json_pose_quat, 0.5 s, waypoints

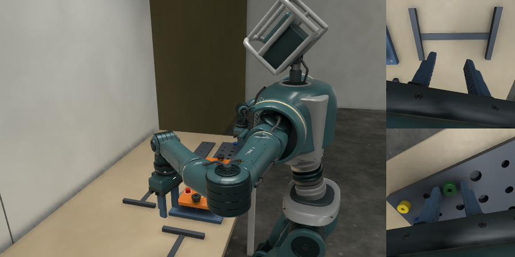R 334 -413 42, 0 1 -100, 7 100 1, 33. L 304 366 167, 0 -1 -100, 12 99 0, 47. Base. Camera -129 1049 699, 42 -84 -34, -90 -44 -4
{"right": {"position": [0.334, -0.413, 0.042], "rotation": [0.001, 0.035, 0.999, 0.006], "gripper": 0.033}, "left": {"position": [0.304, 0.366, 0.167], "rotation": [0.002, 0.058, 0.998, -0.002], "gripper": 0.047}, "base": [0.000, 0.000, 0.000]}

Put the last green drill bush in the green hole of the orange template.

{"right": {"position": [0.335, -0.413, 0.032], "rotation": [0.002, 0.034, 0.999, 0.005]}}
